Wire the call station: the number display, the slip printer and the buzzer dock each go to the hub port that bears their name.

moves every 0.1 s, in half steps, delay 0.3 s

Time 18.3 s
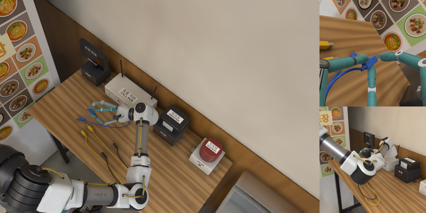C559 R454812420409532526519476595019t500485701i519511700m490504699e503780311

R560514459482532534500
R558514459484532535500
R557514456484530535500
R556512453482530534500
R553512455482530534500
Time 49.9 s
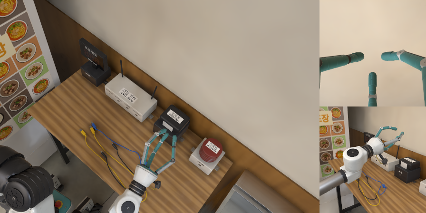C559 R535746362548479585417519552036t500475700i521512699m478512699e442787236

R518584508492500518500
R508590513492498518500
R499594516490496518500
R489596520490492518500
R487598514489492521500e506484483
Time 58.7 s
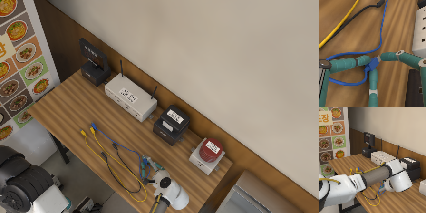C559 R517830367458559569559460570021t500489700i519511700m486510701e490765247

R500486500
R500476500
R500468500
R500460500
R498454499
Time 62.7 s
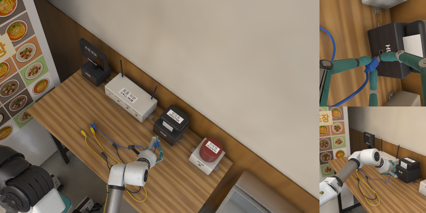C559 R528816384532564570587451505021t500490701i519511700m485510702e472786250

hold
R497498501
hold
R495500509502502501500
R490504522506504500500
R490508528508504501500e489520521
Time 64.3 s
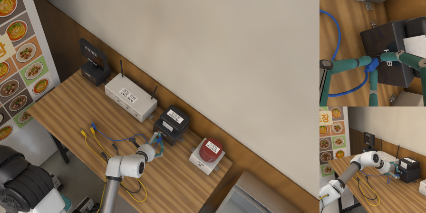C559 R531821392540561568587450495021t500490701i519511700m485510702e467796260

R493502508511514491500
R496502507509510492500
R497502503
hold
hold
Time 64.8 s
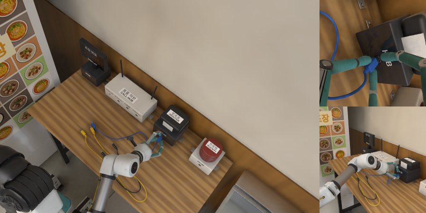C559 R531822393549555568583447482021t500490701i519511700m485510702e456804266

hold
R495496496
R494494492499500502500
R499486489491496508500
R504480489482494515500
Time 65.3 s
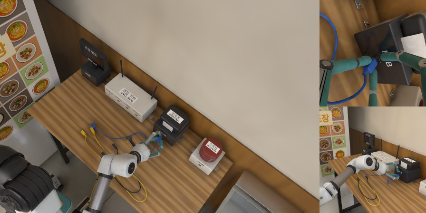C559 R531822394552553567582446479021t500491701i519511700m484510702e452806267

R506482494483494513500
R505490497
hold
hold
hold
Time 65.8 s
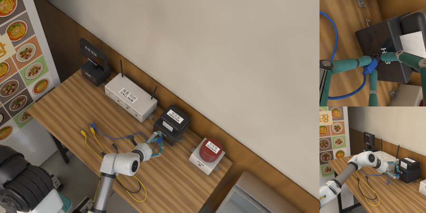C559 R532820392547560565585450484021t500491701i519511700m485510702e460802266

R497498503
R494498504
hold
hold
R497498501
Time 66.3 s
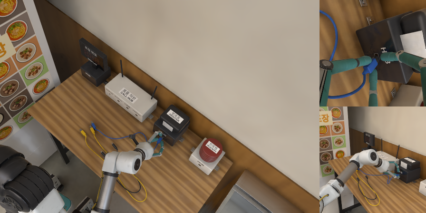C559 R532820392546562564586451486021t500491701i519511700m485510702e462802266

hold
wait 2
R500500500501500503500
R503502503504500506500
R507502504
R505502504
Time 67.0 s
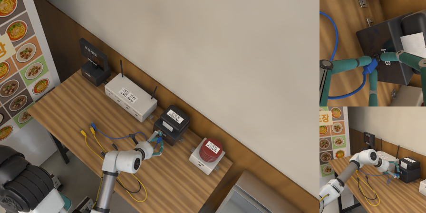C559 R532820392546562564586451486021t500491701i519511700m485510702e462802267

R503500505502504501500
R497500508503510499500
R497500509503514497500e475520523
R495500509506516496500
R495498509506514496500
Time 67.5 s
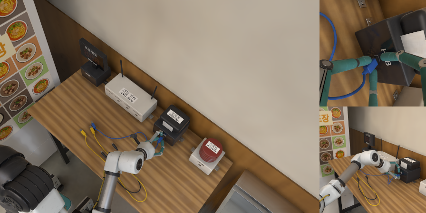C559 R533821393545562565587453484021t500490701i519511700m485510702e462803268

R494498506506512496500
R496498507503508497500
hold
hold
Rt500503500i502500501
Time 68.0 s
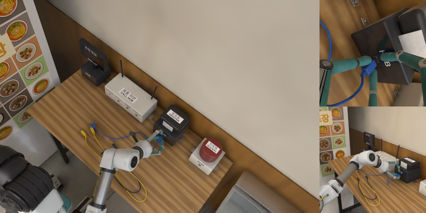C559 R533822395552559562584452475020t500491701i519511699m484510702e456807272

Rt500504500i503500501
Ri504500501
Rt500504499i496496501
Rt500505499
Ri496497502m504497499
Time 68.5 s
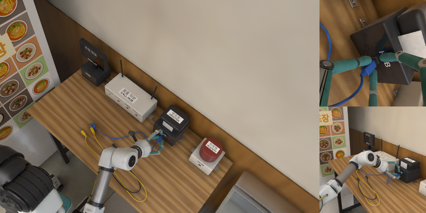C559 R533822395554558561583452473019t500491701i518511699m484510702e454808274

Rt500504500i494497500
Rt500504500i496499499
Ri498500499
hold
hold
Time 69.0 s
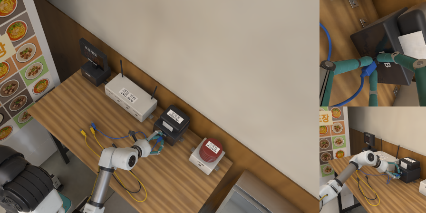C559 R533822395554558561583452473015t500493702i513507701m484511702e455808274

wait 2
Rt500504499
R503496499t500505500
R504496501
R506496502t500505499
R503498503
R501498504
R501498504
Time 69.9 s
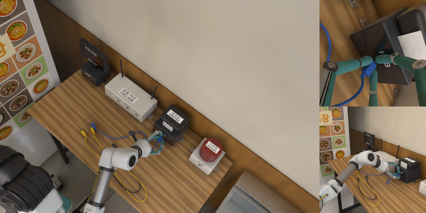C559 R533822395553558561583452473014t500493704i511506700m483511702e455808274

R501498503
hold
hold
hold
Rt500508495m514490496
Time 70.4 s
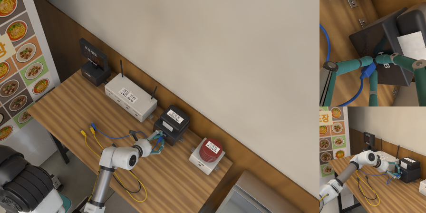C559 R534822396553558561583452473013t500493703i511506700m483511702e455808275

hold
hold
Ri501501499m511490496
hold
Rm511490497
hold
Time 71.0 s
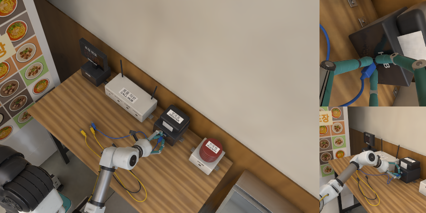C559 R534822396553558561583452473012t500493701i511506700m485511702e455808274

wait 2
R496500499508500494500
R494502498516500489500
R494502498520500484500
R496502499520500484500
R497502501518500485500
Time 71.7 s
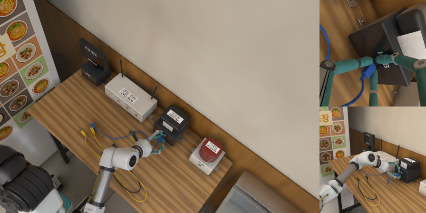C559 R534822396554556563583451472013t500493701i512507699m485511703e455808274

R497502501517500487500
R499500502514500490500
R499498504509500492500
hold
hold
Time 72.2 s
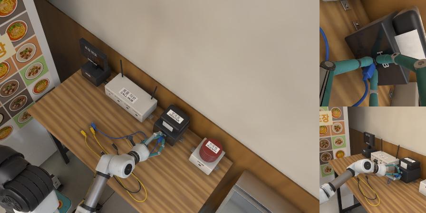C559 R534822396560541569577447465013t500494701i512507699m485511703e441810272

hold
R501498504
R500498506
R499498508
hold
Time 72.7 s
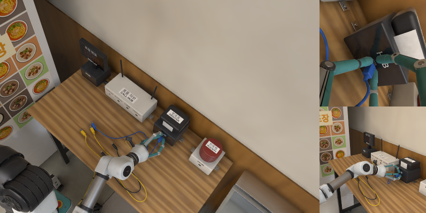C559 R534822396560539570576446464013t500494701i512507699m485511703e439811273

hold
R502496507
hold
hold
hold
R501498504t500505498i500500501m509492497
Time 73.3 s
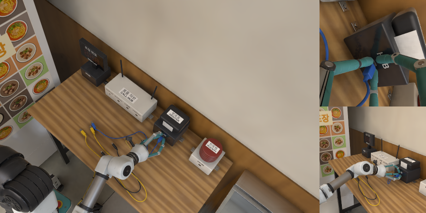C559 R534822396560539570576446464013t500494700i512507699m485511703e439811273

R501498503t500502499m503497499
R499498502t500499500i501500500m499500500
R498498499t500499500i502501500m499501500
R494500492501496496500t500498500i503502500m499501500
R491502484500492494500t500498500i504502500m498501500
R487506475500484487500t500493500i507504500m496501499
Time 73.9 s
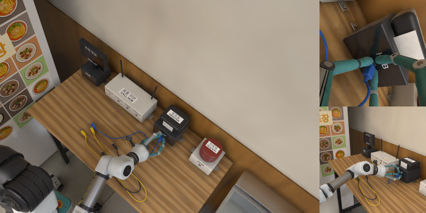C559 R534822396560538570576446464013t500493700i510506699m484512703e439811273

R487508470499476483500t500486500i511506501m495501498
R486508466499472478500t500485499i512507501m495501497
R488506466498470476500t500491499i507504501m499499498
R489506469497472478500i502501500
R489504475498474480500i498499500
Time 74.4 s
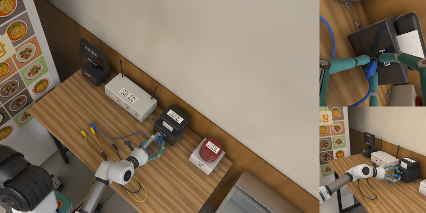C559 R532823393556534575575441471033t500481700i521512699m479514701e441806262

R491502484i497498500
Ri496498500
hold
hold
R498498499
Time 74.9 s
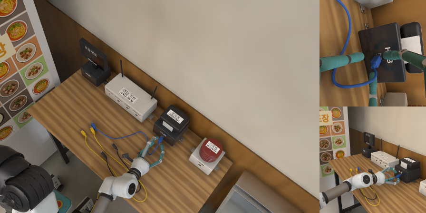C559 R530824388546528584570431485038t500475699i523513699m478513700e447798251

hold
R501496496
R505494491498498499500
R506492489
hold
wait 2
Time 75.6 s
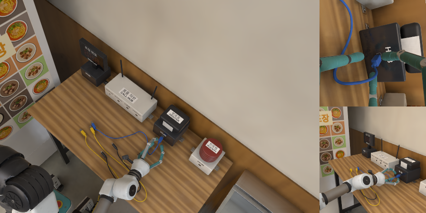C559 R530824387546529584570430486037t500475699i521512699m478513700e448797250

R498498499
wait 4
R500500500
hold
hold
hold
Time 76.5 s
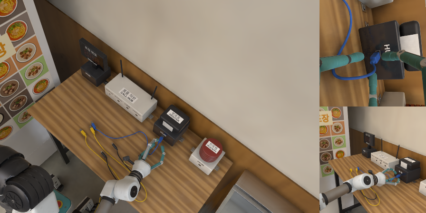C559 R531823386545529584570430486037t500475699i521512699m478513700e449796249

Rt500505501i495497501m506496500
Rt500504501i496497501
Rt500505501i496497502m506496500
Rt500507500i494497500m507496499
Rt500507500i493497500m507496499
Rt500508499i492496499m507496499
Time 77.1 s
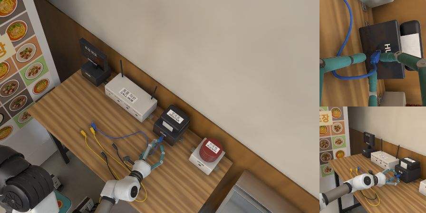C559 R531824386545529584570430486027t500479700i517510700m483510700e449796249

Rt500508499i493496499m507496499
Rt500509498m506496499
hold
Rt500507498
Rt500509498
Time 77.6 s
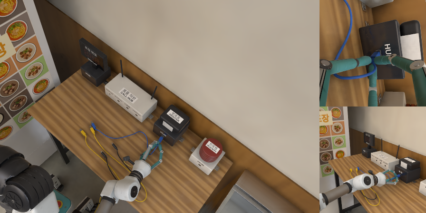C559 R531824386545529584570430486004t500492700i507505700m493504699e449796249

Rt500509497
R497496501t500509497
Rt500509496
Rt500509496
hold
Rt500507497
